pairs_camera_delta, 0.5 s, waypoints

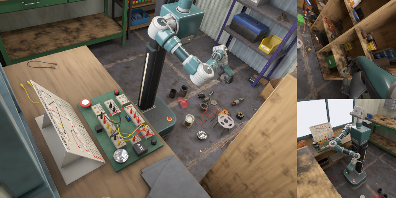R 497 -106 1467, -25 83 50, 91 38 -16, 9, tips 17 30 106, 18 64 108, 6 44 75, -10 40 66, -22 39 59. Base. Camera 1791, 14 -66 -74

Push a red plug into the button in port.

position x=-18 y=+86 z=+98 grip=+1 thumb thumb_x=+0 thumb_y=+0 thumb_z=+0 index index_x=+0 index_y=+0 index_z=+0 middle middle_x=+0 middle_y=+0 middle_z=+0 ring ring_x=+0 ring_y=+0 ring_z=+0 little little_x=+0 little_y=+0 little_z=+0 | base forward=+0 left=+0 turn_left=+0.0
